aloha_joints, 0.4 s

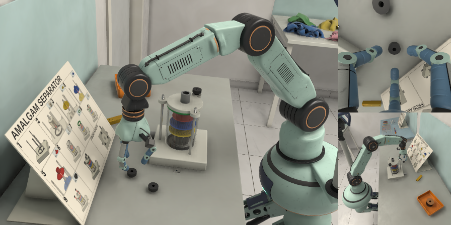R joints -20 28 76 -4 66 18, 526 191 62, 0 1 -100, 100 5 0, 51, tips 0 -33 147, 29 17 147, -29 17 147. Torso joints 155. Base. Camera 488 968 685, -6 -86 -51, -100 3 7
[-0.349, 0.488, 1.318, -0.069, 1.147, 0.323, 0.36, 0.000, -0.033, 0.147, 0.029, 0.017, 0.147, -0.029, 0.017, 0.147, 0.155, 0.000, 0.000, 0.000]

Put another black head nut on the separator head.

[-0.341, 0.533, 1.368, -0.071, 1.051, 0.323, 0.29, 0.000, -0.030, 0.147, 0.025, 0.015, 0.147, -0.025, 0.015, 0.147, 0.155, 0.000, 0.000, 0.000]
